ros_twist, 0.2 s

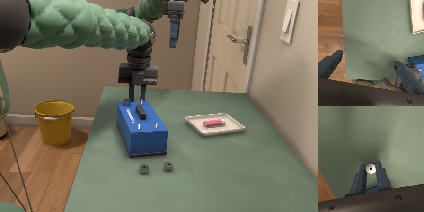R 663 -46 31, 0 0 -100, 99 15 0, 18. L 751 96 208, 0 0 -100, 0 -100 0, 110. Camera 811 -984 416, -8 92 -38, 99 11 7

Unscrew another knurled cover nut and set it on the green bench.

right_twist: {linear: {x: 0.002, y: -0.003, z: -0.033}, angular: {x: 0.00, y: 0.00, z: -0.44}}
right_gripper: {position: 0.009}
left_twist: {linear: {x: 0.000, y: 0.000, z: 0.000}, angular: {x: 0.00, y: 0.00, z: 0.00}}
left_gripper: {position: 0.110}
